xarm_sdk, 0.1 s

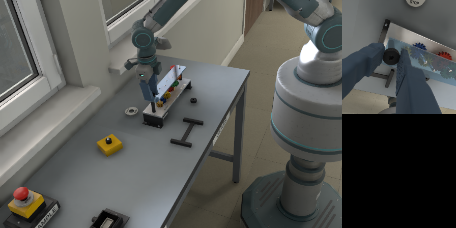R 480 407 132, 4 -8 -100, 39 -92 9, 25. Base. Camera -342 1108 858, 57 -55 -61, -73 -68 -8
arm.set_servo_cartesian([480.2, 407.0, 131.9, 175.1, -0.2, 23.0])
arm.set_gripper_position(237)
base.move(0.0, 0.0, 0.0)

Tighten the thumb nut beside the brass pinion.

arm.set_servo_cartesian([480.4, 406.3, 132.1, 175.2, -0.3, 22.4])
arm.set_gripper_position(0)
